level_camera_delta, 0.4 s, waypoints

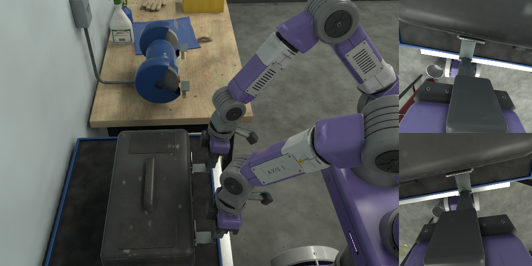R 37 806 691, -17 98 -1, -5 0 100, 0. L 49 806 467, -18 98 -1, -5 0 100, 0. Camera 1882, 0 70 71, 100 -1 0

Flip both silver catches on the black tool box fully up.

R502514499500500504500 L502514500500500503501
